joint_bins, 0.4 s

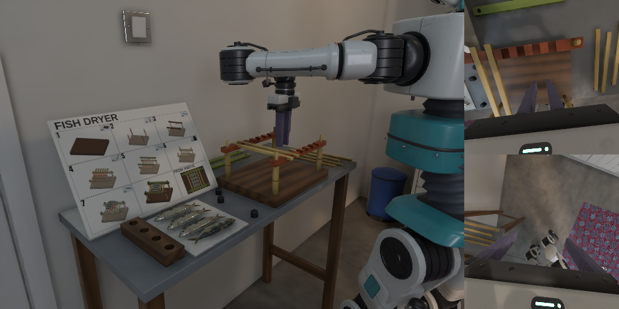R joints 101 66 -78 126 -73 105 -68, 339 -272 263, 0 0 -100, -77 -64 0, 128. L joints 85 66 -87 117 87 -90 84, 397 295 128, 0 0 -100, 53 -85 -1, 25. Torso joints 379. Base. Camera -530 732 412, 92 -25 -31, -27 -96 0

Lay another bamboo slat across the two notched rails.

128 128 128 128 128 128 128 255 114 70 124 86 112 138 145 49 128 128 128 128
